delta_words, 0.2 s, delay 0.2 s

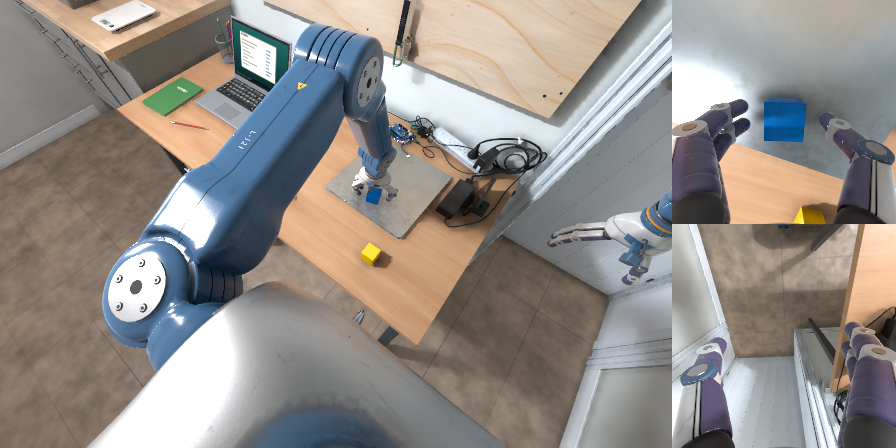R 541 565 239, 0 100 0, -77 0 63, 126, tips 0 -75 146, 12 74 147, -12 74 147. L 112 727 532, 9 98 20, 93 -1 -37, 78, tips 0 48 145, 12 -47 147, -12 -47 147. Camera 767, -1 87 50, 100 1 0

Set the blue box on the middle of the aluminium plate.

R right 0 L right 1 down 2 away 1 tipaway 0 close 1t500499500i500501500m500501500
